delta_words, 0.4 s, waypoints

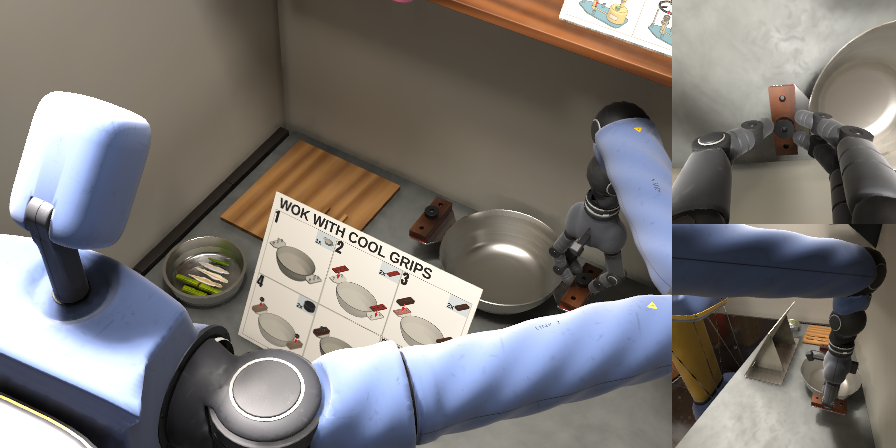R 436 1425 1193, 0 100 -1, -74 1 67, 26, tips 0 -25 177, 15 23 178, -15 23 178. Base. Camera 1549, -1 73 68, 100 1 0

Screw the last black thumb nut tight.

R left 1 ccw 2 close 1t500501500i500500500m500500500 B500500500
